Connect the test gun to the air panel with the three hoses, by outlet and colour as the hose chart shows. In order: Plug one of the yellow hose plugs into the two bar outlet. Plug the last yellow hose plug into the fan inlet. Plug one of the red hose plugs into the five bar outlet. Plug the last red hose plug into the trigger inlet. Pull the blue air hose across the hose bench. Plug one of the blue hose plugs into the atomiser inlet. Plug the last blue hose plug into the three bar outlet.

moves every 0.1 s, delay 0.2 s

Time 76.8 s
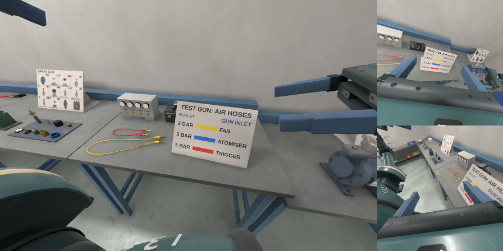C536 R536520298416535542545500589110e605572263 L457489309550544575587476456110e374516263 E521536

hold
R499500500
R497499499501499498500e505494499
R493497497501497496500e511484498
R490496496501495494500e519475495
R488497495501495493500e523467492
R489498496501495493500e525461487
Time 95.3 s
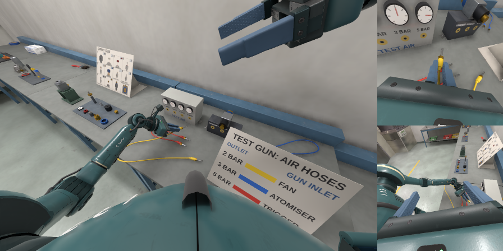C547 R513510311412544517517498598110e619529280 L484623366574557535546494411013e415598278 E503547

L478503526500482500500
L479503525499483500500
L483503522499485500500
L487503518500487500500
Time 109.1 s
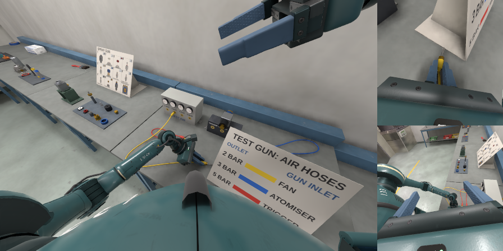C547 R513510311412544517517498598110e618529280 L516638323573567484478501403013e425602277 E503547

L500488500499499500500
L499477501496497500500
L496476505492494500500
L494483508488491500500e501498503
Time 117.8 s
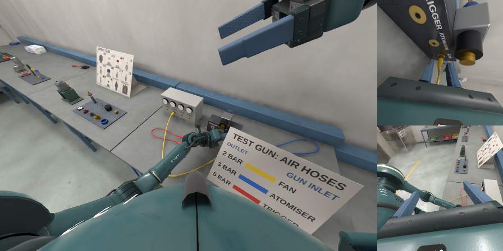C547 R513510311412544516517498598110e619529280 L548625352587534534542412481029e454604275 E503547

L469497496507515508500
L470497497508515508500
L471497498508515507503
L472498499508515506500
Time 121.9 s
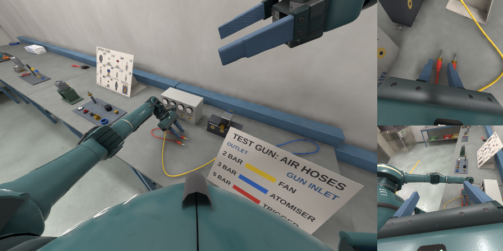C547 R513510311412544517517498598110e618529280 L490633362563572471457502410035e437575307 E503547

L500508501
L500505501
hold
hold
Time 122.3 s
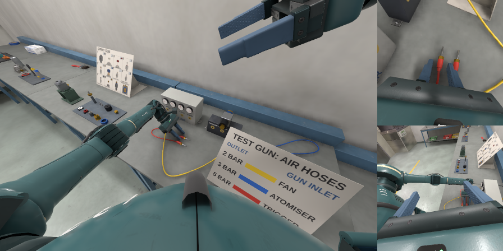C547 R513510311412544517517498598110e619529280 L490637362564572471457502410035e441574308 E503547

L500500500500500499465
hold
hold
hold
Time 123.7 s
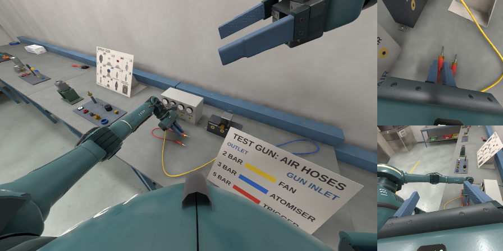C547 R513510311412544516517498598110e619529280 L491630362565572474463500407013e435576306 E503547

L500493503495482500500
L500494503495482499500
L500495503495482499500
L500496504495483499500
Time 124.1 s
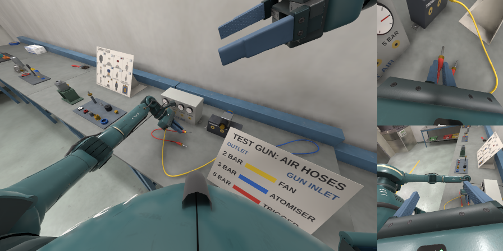C547 R513510311412544516517498598110e619530280 L490626364570570486487493401013e427582301 E503547

L500497504495483499500
L499497504496482499500
L499497504496482499500
L499498504495483499500
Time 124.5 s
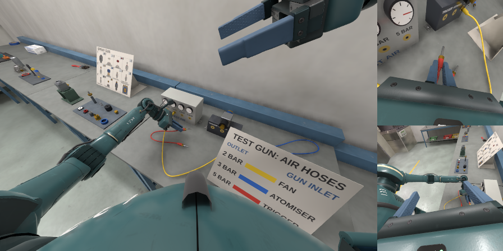C547 R513510311412544516517498598110e619529280 L490624365572569499513486402013e422585296 E503547

L500498505495483498500
L500499505496482498500
L500499505496482499500
L500500505496483498500
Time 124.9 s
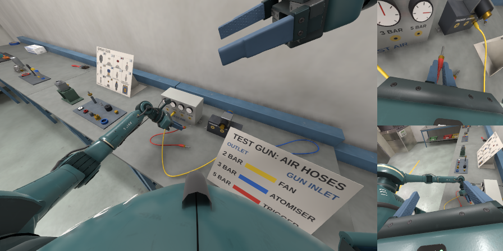C547 R513510311412544517517498598110e619529280 L490623367572568513537478410013e418588292 E503547

L501501505496483498500
L500502505496483498500
L500501505497486498500
L500501504498489499500e504506494
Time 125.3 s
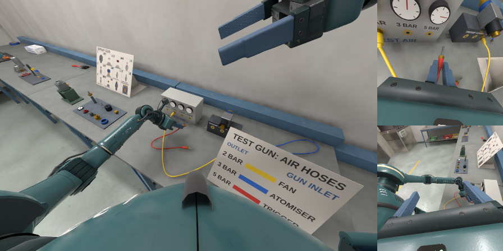C547 R513510311412544517517498598110e619529280 L490623369568568528558472424013e416591288 E503547

L501501504498490499500
L502502504498491499500
L501502504498492499500
L501502503499492499500
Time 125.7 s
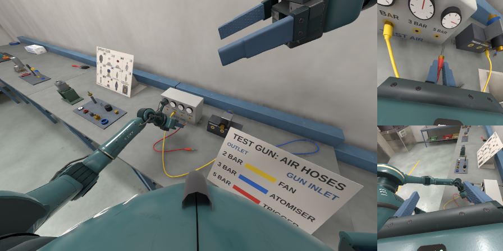C547 R513511311412544517517498598110e619530280 L490624371564567537570468437013e418593286 E503547

L502502504499492498500
L503503504499492498500
L503504505498493499500
L503505505499495500500
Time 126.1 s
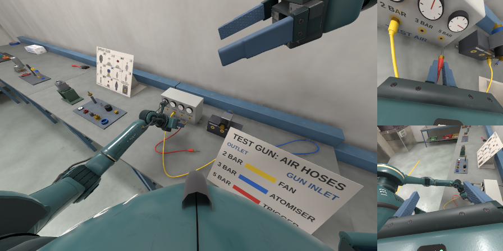C547 R513511311412544517517498598110e619530280 L491625373561567543577465446013e419595285 E503547

L502503504499497500500
L502502502
L500500501500499500500
L500500500
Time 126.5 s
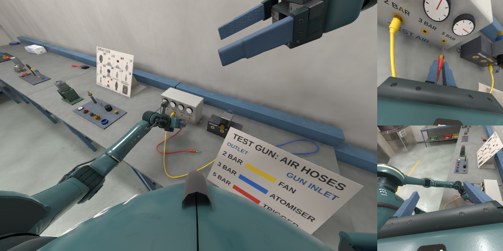C547 R513511311412544517517498598110e619530280 L492627375558567546580464453013e422596285 E503547

hold
hold
hold
hold
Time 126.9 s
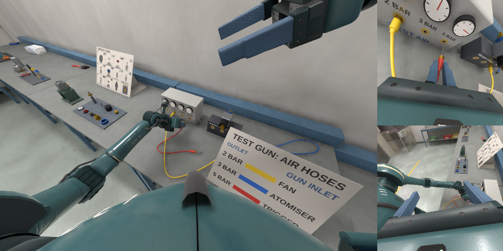C547 R513511311412544517517498598110e619530280 L492627375557567547581464454013e422596285 E503547

hold
hold
hold
hold
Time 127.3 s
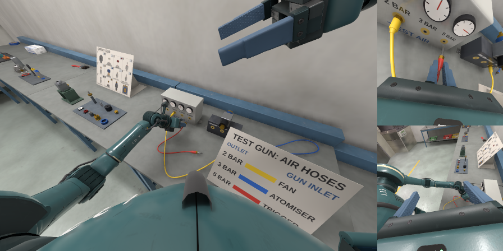C547 R513511311412544517517498598110e619530280 L492627375557567547581464454013e422596285 E503547

hold
hold
hold
hold
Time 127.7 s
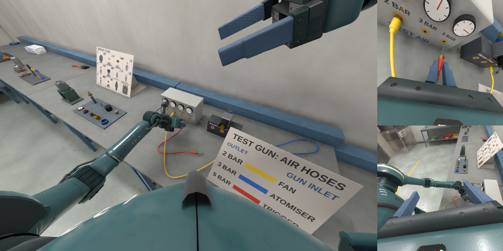C547 R513511311412544517517498598110e619530280 L492627375557567547581464454013e422596285 E503547

hold
hold
hold
hold
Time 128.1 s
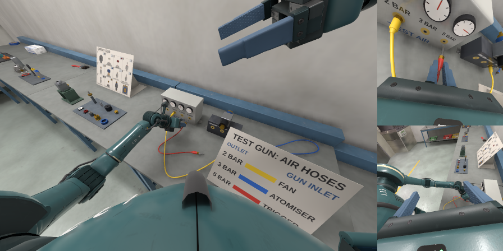C547 R513511311412544517517498598110e619530280 L492627375557567547581464454013e422596285 E503547

hold
hold
hold
hold
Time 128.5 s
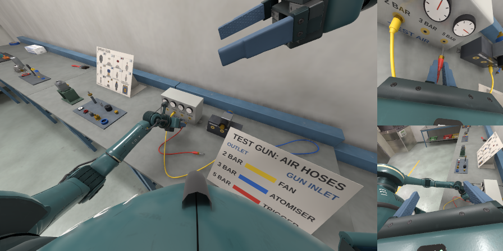C547 R513511311412544517517498598110e619530280 L492627375557567547581464454013e422596285 E503547

hold
hold
hold
hold
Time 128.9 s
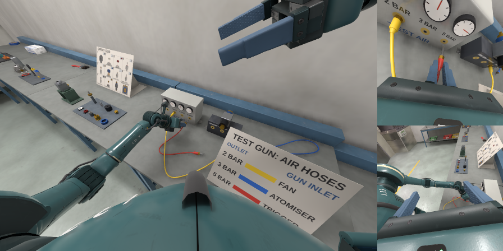C547 R513511311412544517517498598110e619530280 L492627375557567547581464454013e422596285 E503547

hold
hold
hold
hold
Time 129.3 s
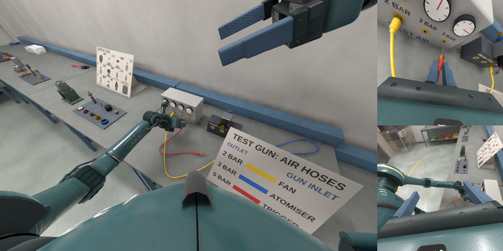C547 R513511311412544517517498598110e619530280 L492627375557567547581464454013e422596285 E503547

hold
hold
hold
hold
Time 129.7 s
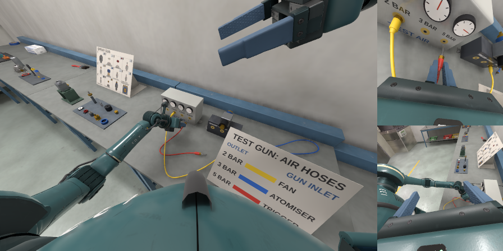C547 R513511311412544517517498598110e619530280 L492627375557567547581464454013e422596285 E503547

L502500503500499500500
L503500506499498500500
L504499507
L504499507
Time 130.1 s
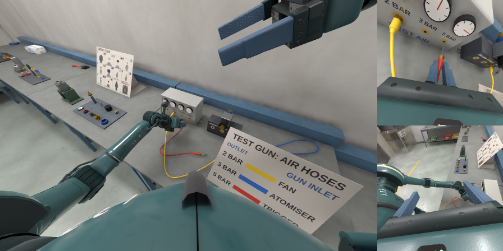C547 R513511311412544517517498598110e619530280 L492627375557567547581464454013e422596285 E503547

L504499506
L503500505
L503500505
L503500505
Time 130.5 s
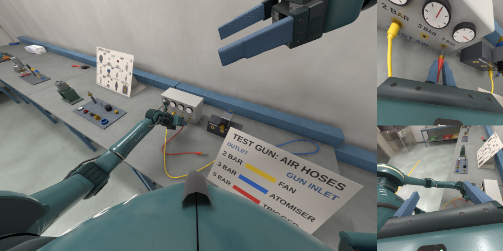C547 R513511311412544517517498598110e619530280 L494627378557568547581463455013e425595288 E503547

hold
hold
hold
hold
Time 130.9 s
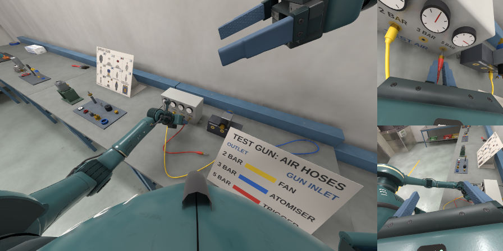C547 R513511311412544517517498598110e619530280 L495627380557568547581463455013e426594289 E503547

hold
hold
hold
L503500505
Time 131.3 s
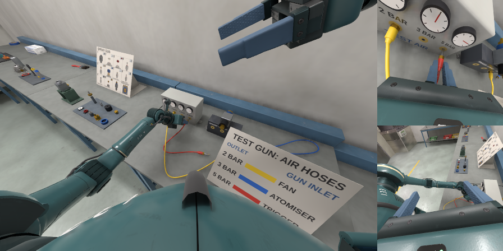C547 R513511311412544517517498598110e619530280 L495627380556568547581463455013e426594289 E503547

L505499509
L506499512
L507498514
L506499512
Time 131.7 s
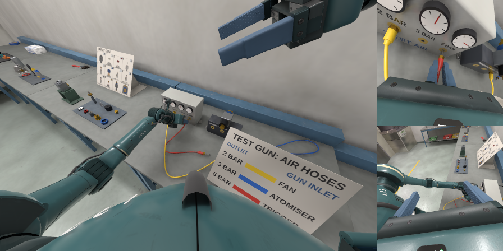C547 R513511311412544517517498598110e619530281 L496627381557568546581463455013e428593291 E503547

L506499513
L506499512
L507498511
L506496511
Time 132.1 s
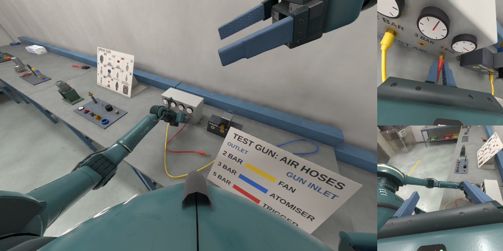C547 R513510311412544517517498598110e619530281 L497627384557569545581463455013e431592294 E503547

L505495511
L504496511
L502497509
L503498509
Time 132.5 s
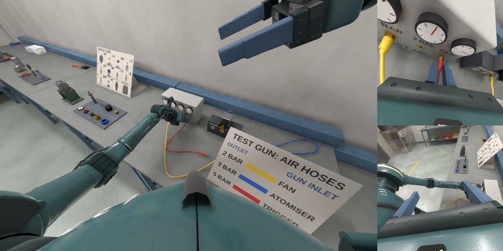C547 R513511311412544517517498598110e619530281 L498627385556569545581463455013e431591294 E503547

L505498510
L505498510
L503498508
L501498505
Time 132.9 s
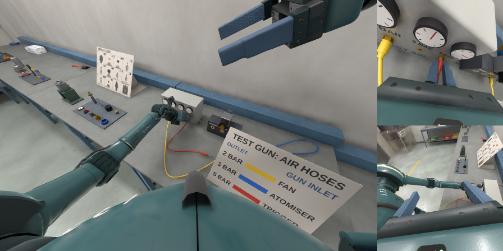C547 R513510311412544517517498598110e619530281 L498627386557569545581463455013e433590295 E503547

L500498501
hold
L500498501
hold
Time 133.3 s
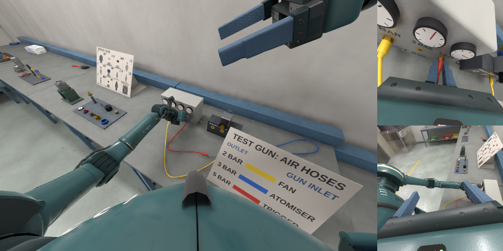C547 R513511311412544517517498598110e619530280 L498627386556569546581463455013e432591294 E503547

hold
hold
hold
hold
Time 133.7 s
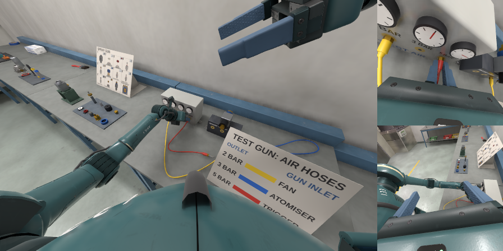C547 R513511311412544517517498598110e619530280 L498627386556568546582463455013e432591294 E503547

hold
hold
hold
hold
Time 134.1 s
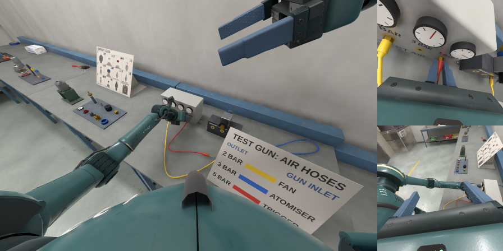C547 R513511311412544517517498598110e619530280 L498627386556568546581463455013e432591294 E503547

hold
L499499500
L498499499
hold
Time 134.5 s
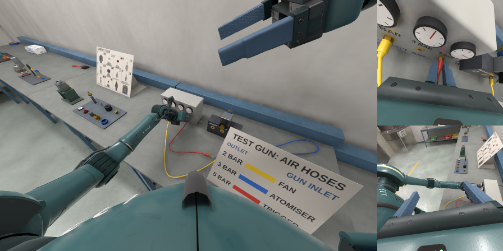C547 R513511311412544517517498598110e619530280 L498627386556568546581463455013e432591294 E503547

L498499499500500500516
hold
hold
hold
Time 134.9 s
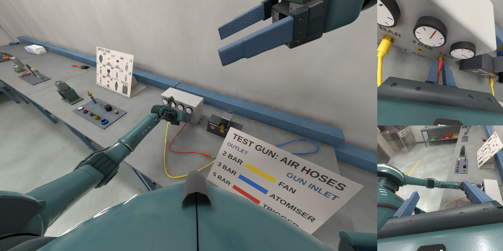C547 R513511311412544516517498598110e618530280 L498627385557568547581463455013e431591293 E503547

hold
hold
hold
hold
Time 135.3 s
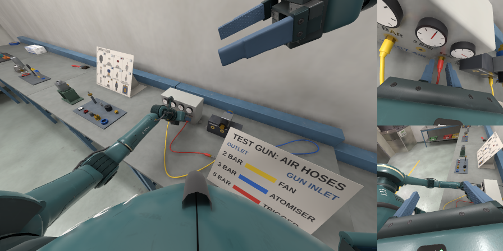C547 R513511311412544517517498598110e619530280 L498626385557568547581463455029e431591293 E503547

hold
hold
hold
hold
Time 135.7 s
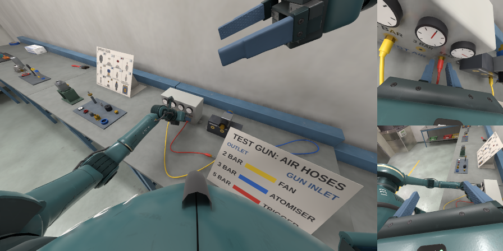C547 R513511311412544517517498598110e619530280 L498626385557568547581463455029e431591293 E503547

hold
L494490496
L488481492501501500500
L487477486503506500500
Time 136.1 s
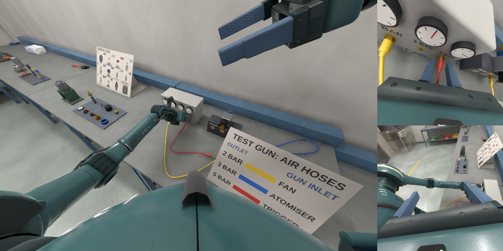C547 R513511311412544517517498598110e619530280 L498626385557568547581463455029e431591293 E503547

L491480480504512500500
L496486477505516500500
L502492475506518500503
L507496474506519500500
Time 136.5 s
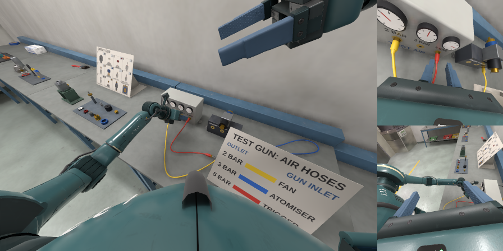C547 R513511311412544516517498598110e619530280 L493617378562566543576466445029e423591291 E503547

L509498475506519500500
L511500475505519500500
L512501475505519500500
L513502475505519500500e502503497
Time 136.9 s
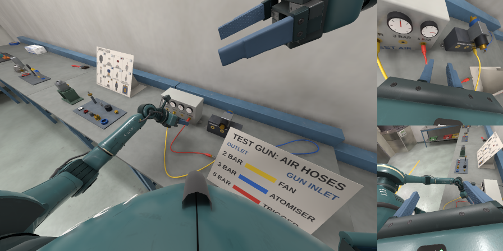C547 R513511311412544516517498598110e619530280 L496616368571563531558472423032e417592288 E503547

L513502475505519500500
L515502476505519500500
L515503477505519500503
L515503477505519501500
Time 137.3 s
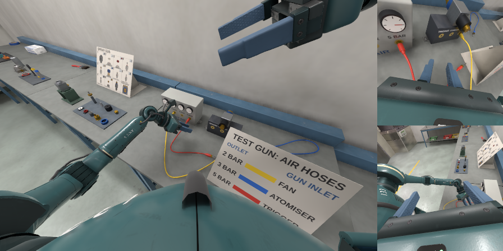C547 R513511311412544517517498598110e619530280 L501616357578561515534479408032e417593287 E503547

L515503477506518500500
L516504477506518500500
L516505478505519500500
L516505480505519500500
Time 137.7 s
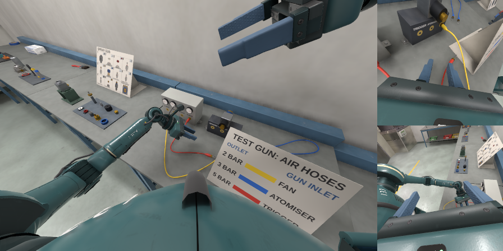C547 R513511311412544517517498598110e619530280 L508618347579561498508487401035e419592288 E503547

L516507481505518500500
L515509482505517500500
L513510485505516500500
L510510490504512500500
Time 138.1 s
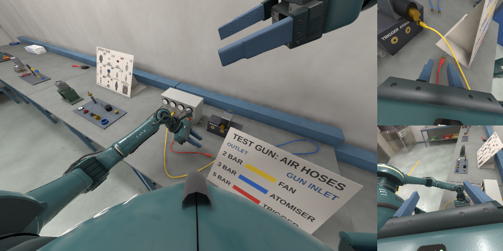C547 R513511311412544517517498598110e619530280 L515621339577562482481495402035e424592290 E503547

L507509494503508500500
L503507497502504501500
L501504498501502500500
hold
